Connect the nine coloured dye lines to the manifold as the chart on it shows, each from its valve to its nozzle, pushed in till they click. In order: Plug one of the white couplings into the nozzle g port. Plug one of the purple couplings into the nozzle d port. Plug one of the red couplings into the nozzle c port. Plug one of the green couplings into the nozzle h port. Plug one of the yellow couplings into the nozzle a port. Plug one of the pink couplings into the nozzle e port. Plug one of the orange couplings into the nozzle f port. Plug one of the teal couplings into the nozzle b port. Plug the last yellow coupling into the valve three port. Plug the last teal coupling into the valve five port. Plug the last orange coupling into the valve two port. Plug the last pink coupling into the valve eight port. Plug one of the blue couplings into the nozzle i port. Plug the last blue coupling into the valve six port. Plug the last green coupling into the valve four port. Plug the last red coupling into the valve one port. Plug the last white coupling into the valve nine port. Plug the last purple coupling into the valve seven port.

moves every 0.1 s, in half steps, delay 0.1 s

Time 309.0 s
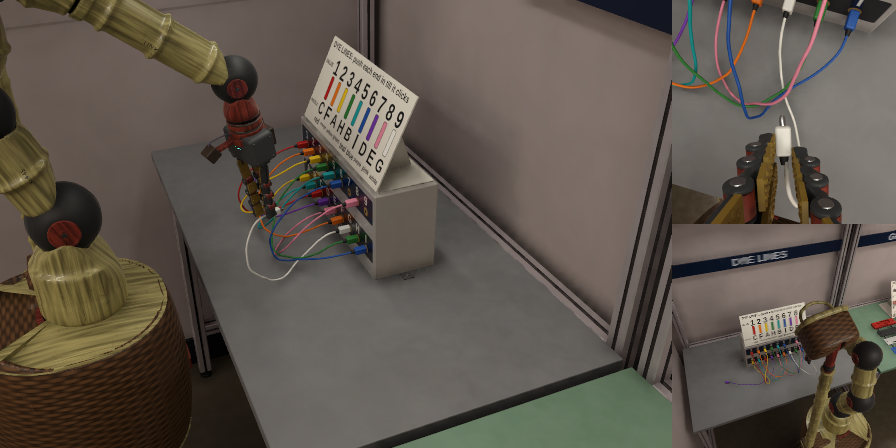C532 R466678549512599512562502422013e373556513

R619492514499536496500
R608518525499526498500
R591536524499516498500
R563540519501508496500
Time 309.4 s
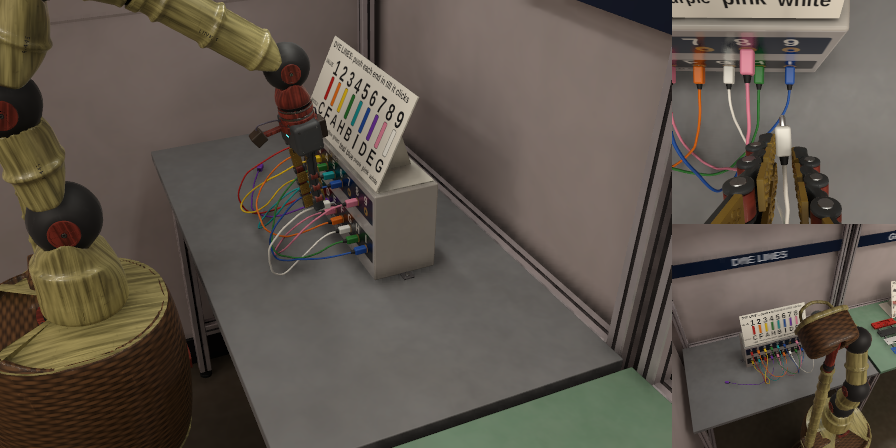C532 R490676551514599507540501409013e393557519

R538534512
R516518505501500497500
hold
hold
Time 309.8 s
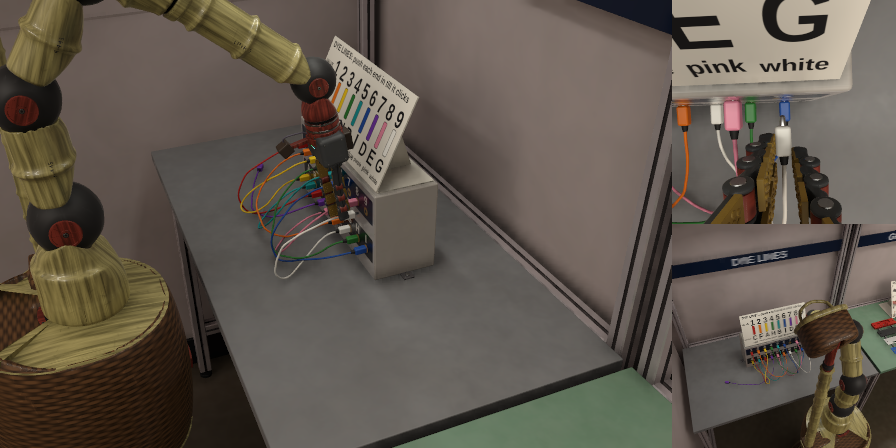C532 R500684554516599507537500407013e404560522

hold
hold
hold
R499500498
